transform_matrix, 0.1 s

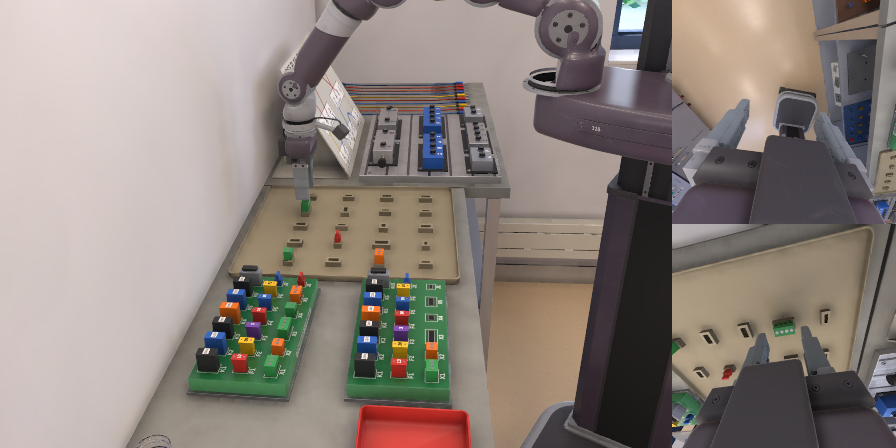R 225 -653 64, 0 0 -100, -87 -49 0, 47. L 523 195 194, 0 0 -100, 0 -100 0, 94. Base. Camera 1205 176 644, -70 -54 -46, -59 81 -4
right matrix: 0.487 -0.873 -0.001 0.225 -0.873 -0.487 0.004 -0.653 -0.004 -0.001 -1.000 0.064; gripper: 0.047
left matrix: 1.000 0.000 -0.002 0.523 0.000 -1.000 0.002 0.195 -0.002 -0.002 -1.000 0.194; gripper: 0.094
base: 0.000 0.000 0.000

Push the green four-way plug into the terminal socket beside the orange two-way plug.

right matrix: 0.487 -0.873 -0.001 0.226 -0.873 -0.487 0.003 -0.653 -0.003 0.000 -1.000 0.064
left matrix: 1.000 0.000 -0.002 0.523 0.000 -1.000 0.002 0.195 -0.002 -0.002 -1.000 0.193
